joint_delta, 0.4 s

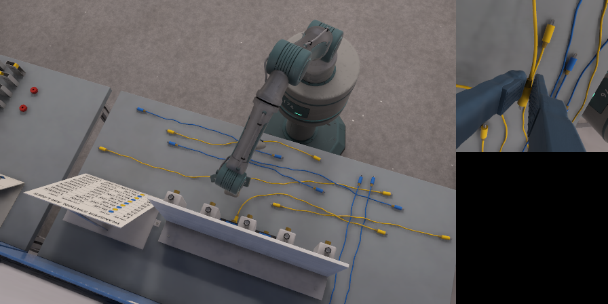R joints -6 44 78 -4 77 -100, 600 44 72, -32 -10 -94, -90 -29 33, 10. Torso joints 85. Base. Camera 946 328 1437, -27 -26 -93, -60 80 -5

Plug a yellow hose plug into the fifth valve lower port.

R502498499498507499490 B500500500
